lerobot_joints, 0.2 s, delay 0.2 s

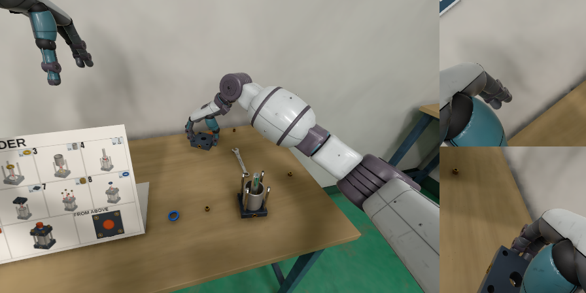R joints 94 26 -54 83 74 -73 -18, 843 -1 926, -1 0 -100, 45 89 0, 72, tips 22 12 153, 33 105 155, 9 105 154. L joints 99 41 -24 106 53 -116 31, 742 306 1233, 0 0 -100, -100 0 0, 119, tips 21 14 152, 30 -130 154, 6 -130 154. Torso joints 399. Base. Camera 235 -8 1362, 78 -7 -62, -9 -100 0
{"right_j1.pos": 94.1, "right_j2.pos": 25.5, "right_j3.pos": -54.2, "right_j4.pos": 82.5, "right_j5.pos": 73.9, "right_j6.pos": -73.4, "right_j7.pos": -18.1, "right_grip.pos": 61, "right_thumb_x.pos": 21.6, "right_thumb_y.pos": 12.4, "right_thumb_z.pos": 153.2, "right_index_x.pos": 33.3, "right_index_y.pos": 104.8, "right_index_z.pos": 154.6, "right_middle_x.pos": 9.1, "right_middle_y.pos": 104.9, "right_middle_z.pos": 154.3, "left_j1.pos": 99.5, "left_j2.pos": 40.9, "left_j3.pos": -23.6, "left_j4.pos": 105.6, "left_j5.pos": 53.2, "left_j6.pos": -115.5, "left_j7.pos": 31.3, "left_grip.pos": 100, "left_thumb_x.pos": 21.4, "left_thumb_y.pos": 13.5, "left_thumb_z.pos": 151.9, "left_index_x.pos": 30.0, "left_index_y.pos": -129.6, "left_index_z.pos": 153.6, "left_middle_x.pos": 5.8, "left_middle_y.pos": -130.1, "left_middle_z.pos": 154.5, "t1.pos": 399.1, "forward.pos": 0.0, "left.pos": 0.0, "turn_left.pos": 0.0}

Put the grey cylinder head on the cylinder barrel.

{"right_j1.pos": 96.0, "right_j2.pos": 29.6, "right_j3.pos": -51.8, "right_j4.pos": 90.0, "right_j5.pos": 79.1, "right_j6.pos": -78.9, "right_j7.pos": -17.4, "right_grip.pos": 48, "right_thumb_x.pos": 22.7, "right_thumb_y.pos": 39.9, "right_thumb_z.pos": 149.4, "right_index_x.pos": 32.3, "right_index_y.pos": 92.2, "right_index_z.pos": 153.8, "right_middle_x.pos": 8.9, "right_middle_y.pos": 91.1, "right_middle_z.pos": 151.6, "left_j1.pos": 99.3, "left_j2.pos": 40.9, "left_j3.pos": -23.7, "left_j4.pos": 105.7, "left_j5.pos": 53.1, "left_j6.pos": -115.6, "left_j7.pos": 31.4, "left_grip.pos": 100, "left_thumb_x.pos": 21.3, "left_thumb_y.pos": 13.5, "left_thumb_z.pos": 151.9, "left_index_x.pos": 30.0, "left_index_y.pos": -129.6, "left_index_z.pos": 153.6, "left_middle_x.pos": 5.8, "left_middle_y.pos": -130.1, "left_middle_z.pos": 154.5, "t1.pos": 400.2, "forward.pos": -0.2, "left.pos": 0.0, "turn_left.pos": 0.0}
